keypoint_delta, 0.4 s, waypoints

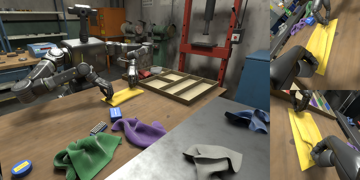R -178 446 870, 6 100 1, 100 -6 5, 0, tips 17 51 120, 23 56 126, 3 56 126, -13 50 122, -27 52 110. L -37 444 1044, 0 100 -6, 2 6 100, 0, tips 15 -50 120, 19 -56 125, 4 -54 124, -13 -51 122, -28 -53 109. Base. Camera 1272, -1 42 91, 100 2 0

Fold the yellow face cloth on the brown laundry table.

R500500501498500499498500499t502518490i497483493m501490495r500500500l500500500 L499501500499500502499500502t503483491i500516493m501506497r500500500 B500500500
